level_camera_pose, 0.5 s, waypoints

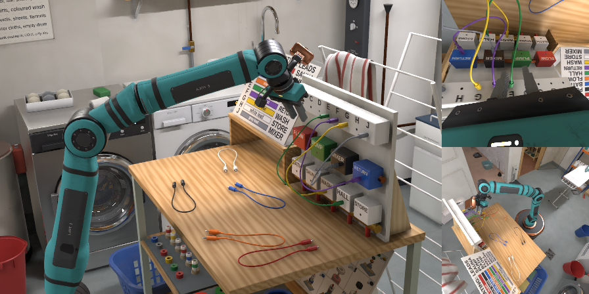R 204 581 1695, 39 86 35, -68 1 73, 29. Camera 932, -2 37 93, 100 4 0
R551645674539586535432501573029

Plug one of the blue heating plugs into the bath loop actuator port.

R526672703510584553402500518029
